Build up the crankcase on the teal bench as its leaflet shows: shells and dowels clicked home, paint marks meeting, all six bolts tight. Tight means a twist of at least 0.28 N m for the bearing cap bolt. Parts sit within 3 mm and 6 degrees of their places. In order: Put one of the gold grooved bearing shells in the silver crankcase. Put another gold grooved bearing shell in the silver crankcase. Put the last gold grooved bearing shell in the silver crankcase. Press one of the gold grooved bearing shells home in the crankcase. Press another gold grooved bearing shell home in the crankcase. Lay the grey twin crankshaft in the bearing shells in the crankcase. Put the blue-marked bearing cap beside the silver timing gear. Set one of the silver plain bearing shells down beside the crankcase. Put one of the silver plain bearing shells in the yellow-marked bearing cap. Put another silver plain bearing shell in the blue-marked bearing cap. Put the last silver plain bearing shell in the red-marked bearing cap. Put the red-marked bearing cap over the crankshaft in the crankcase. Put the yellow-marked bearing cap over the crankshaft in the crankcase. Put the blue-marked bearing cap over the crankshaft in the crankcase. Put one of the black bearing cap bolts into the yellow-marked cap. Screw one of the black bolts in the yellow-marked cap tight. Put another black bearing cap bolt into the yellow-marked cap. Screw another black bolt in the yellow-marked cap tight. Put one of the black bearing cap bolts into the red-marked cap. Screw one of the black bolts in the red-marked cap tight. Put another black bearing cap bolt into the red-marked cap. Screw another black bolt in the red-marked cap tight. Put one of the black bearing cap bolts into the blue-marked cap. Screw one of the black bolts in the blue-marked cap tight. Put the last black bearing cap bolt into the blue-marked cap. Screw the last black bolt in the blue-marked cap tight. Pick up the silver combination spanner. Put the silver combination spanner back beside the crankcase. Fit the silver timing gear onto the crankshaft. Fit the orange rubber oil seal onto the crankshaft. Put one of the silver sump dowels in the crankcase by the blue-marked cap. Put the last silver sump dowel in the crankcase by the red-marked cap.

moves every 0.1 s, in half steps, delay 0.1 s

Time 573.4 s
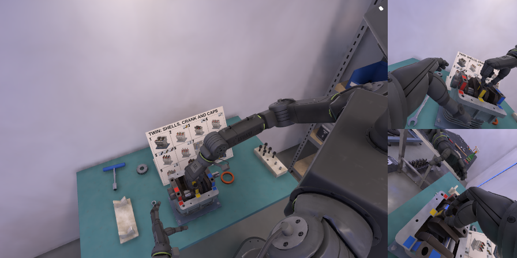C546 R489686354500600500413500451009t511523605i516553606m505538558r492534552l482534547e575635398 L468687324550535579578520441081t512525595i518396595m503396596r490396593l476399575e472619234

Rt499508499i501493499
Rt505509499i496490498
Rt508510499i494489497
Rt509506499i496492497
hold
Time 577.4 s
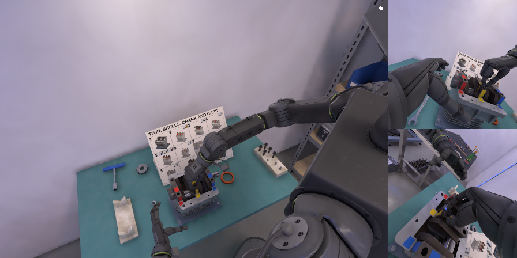C546 R489687354500600500413500451006t504526605i522551606m505538558r492534552l482534547e575635398 L468687324550535579578520441081t512525595i518396595m503396596r490396593l476399575e472619234

Rt507510499i495490498
Rt508510498i494489497
Rt509506499i496492497
Ri497493497
Rt509506498i497493496
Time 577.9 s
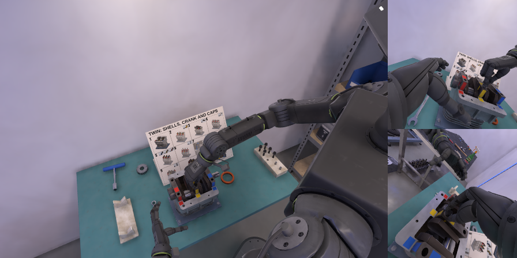C546 R489686354500600500413500451000t505531605i521546606m505538558r492534552l482534547e575635398 L468687324550535579578520441081t512525595i518396595m503396596r490396593l476399575e472619234

Ri496492496
Rt509508497
Ri496491497
hold
Rt507510496
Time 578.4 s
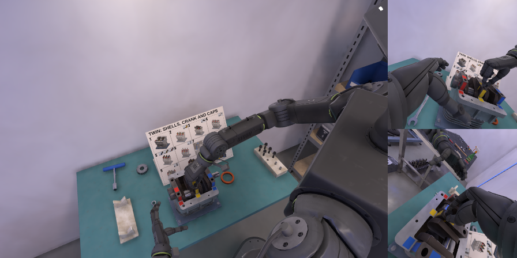C546 R488687354500600500413500451002t509529605i517549606m505538558r492534552l482534547e575635398 L468687324550535579578520441081t512525595i518396595m503396596r490396593l476399575e472619234

hold
Rt502498500i499501500
Rt502495500i499504499
Rt500496500
Rt496498500i503502500
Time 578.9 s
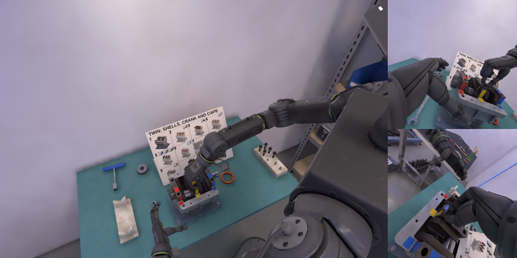C546 R488687354500600500413500451006t513526605i513552606m505538558r492534552l482534547e575635398 L468687324550535579578520441081t512525595i518396595m503396596r490396593l476399575e472619234

Rt491501500i507499500
Rt489504500i510496500
Rt492506500i507494500
Rt498507499i502494499
Rt505509499i497491498
